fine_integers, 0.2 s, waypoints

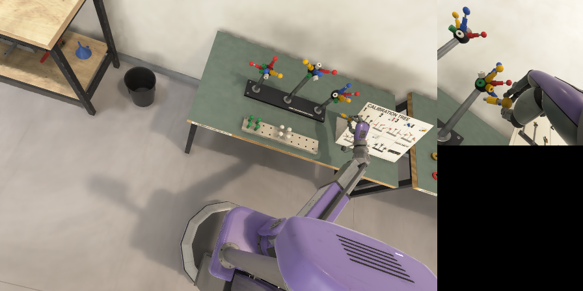R 816 -297 928, 82 25 -51, 49 14 86, 16, tips 14 29 122, 25 61 123, 6 60 122, -8 29 64, -17 31 56. Base. Camera -45 424 1960, 38 -7 -92, 31 -93 20
81615,-29681,92773,13927,18551,10643,1629,1421,2918,12178,2461,6087,12256,602,6008,12245,-812,2862,6416,-1692,3088,5602,0,0,0

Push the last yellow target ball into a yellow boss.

83106,-30801,92973,14560,17443,12413,68,1918,6040,10740,2130,4368,11653,527,4557,11545,-843,2872,6337,-1670,3096,5737,3,-10,-4
